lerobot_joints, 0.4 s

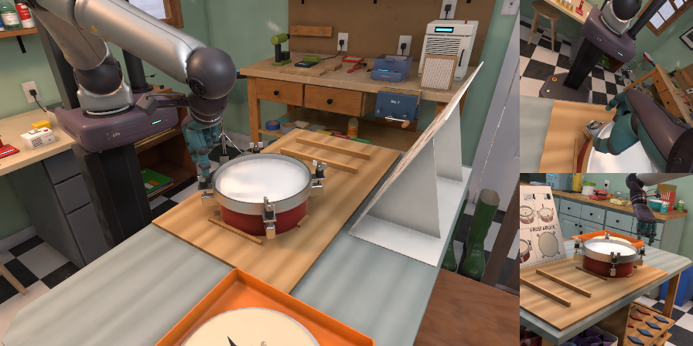R joints 28 52 46 77 -15 96 -144, 492 9 138, 0 0 -100, -95 31 0, 39, tips 15 9 124, 15 84 125, 7 44 74, -10 40 66, -21 39 60. Torso joints 754. Base. Camera 1039 -318 469, -64 58 -50, 69 72 -5
{"j1.pos": 28.3, "j2.pos": 51.7, "j3.pos": 45.9, "j4.pos": 77.3, "j5.pos": -15.1, "j6.pos": 95.9, "j7.pos": -144.2, "grip.pos": 41, "thumb_x.pos": 14.9, "thumb_y.pos": 9.5, "thumb_z.pos": 124.1, "index_x.pos": 15.1, "index_y.pos": 84.0, "index_z.pos": 125.1, "middle_x.pos": 6.7, "middle_y.pos": 43.7, "middle_z.pos": 73.8, "ring_x.pos": -9.8, "ring_y.pos": 40.3, "ring_z.pos": 65.6, "little_x.pos": -21.5, "little_y.pos": 39.2, "little_z.pos": 59.8, "t1.pos": 753.9, "forward.pos": 0.0, "left.pos": 0.0, "turn_left.pos": 0.0}

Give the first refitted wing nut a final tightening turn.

{"j1.pos": 28.1, "j2.pos": 53.2, "j3.pos": 45.2, "j4.pos": 78.2, "j5.pos": -15.9, "j6.pos": 93.7, "j7.pos": -144.2, "grip.pos": 20, "thumb_x.pos": 14.8, "thumb_y.pos": 23.6, "thumb_z.pos": 124.1, "index_x.pos": 15.1, "index_y.pos": 68.5, "index_z.pos": 125.2, "middle_x.pos": 6.7, "middle_y.pos": 43.7, "middle_z.pos": 73.9, "ring_x.pos": -9.9, "ring_y.pos": 40.5, "ring_z.pos": 65.7, "little_x.pos": -20.7, "little_y.pos": 39.1, "little_z.pos": 59.2, "t1.pos": 753.9, "forward.pos": 0.1, "left.pos": 0.1, "turn_left.pos": 0.0}
